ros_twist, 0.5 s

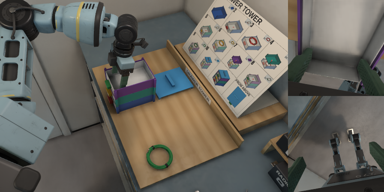R 364 33 1188, 0 0 -100, 0 -100 0, 110. L 223 609 978, -16 -12 -98, 60 -80 0, 79. Camera 466 34 1644, -15 61 -78, 97 25 0

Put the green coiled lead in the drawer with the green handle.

right_twist: {linear: {x: 0.000, y: 0.000, z: 0.000}, angular: {x: 0.00, y: 0.00, z: 0.00}}
right_gripper: {position: 0.110}
left_twist: {linear: {x: 0.000, y: 0.000, z: 0.000}, angular: {x: 0.00, y: 0.00, z: 0.00}}
left_gripper: {position: 0.068}
